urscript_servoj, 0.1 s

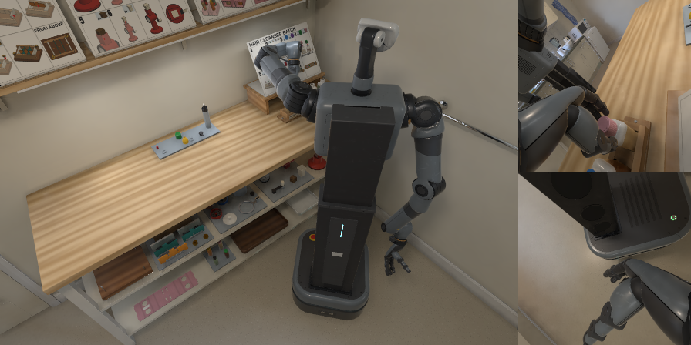R joints -23 21 -51 47 29 -41 -19, -119 -299 467, -80 -39 -46, 23 52 -82, 96, tips 17 -13 122, 29 106 123, 6 107 125, -18 107 121. L joints 88 59 -106 55 -56 108 11, 543 318 1016, 0 0 -100, 100 7 0, 42, tips 17 -18 123, 26 -76 125, 6 -75 124, -13 -40 66. Torso joints 704. Base. Camera -935 98 1896, 68 20 -70, 21 -97 -8
servoj([-0.3937, 0.3620, -0.8823, 0.8193, 0.5008, -0.7195, -0.3280]) # right
rq_move(0) # right
set_thumb([0.017, -0.013, 0.122]) # right
set_index([0.029, 0.106, 0.123]) # right
set_middle([0.006, 0.107, 0.125]) # right
set_ring([-0.018, 0.107, 0.121]) # right
servoj([1.5308, 1.0253, -1.8555, 0.9623, -0.9799, 1.8803, 0.1956]) # left
rq_move(145) # left
set_thumb([0.017, -0.018, 0.123]) # left
set_index([0.026, -0.076, 0.125]) # left
set_middle([0.006, -0.075, 0.124]) # left
set_ring([-0.013, -0.040, 0.066]) # left
set_torso([0.704])
set_base([0.000, 0.000, 0.0000])

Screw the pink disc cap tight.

servoj([1.5302, 1.0218, -1.8563, 0.9571, -0.9803, 1.8829, 0.1929]) # left
rq_move(144) # left
set_ring([-0.013, -0.040, 0.067]) # left
set_base([0.000, 0.000, 0.0002])
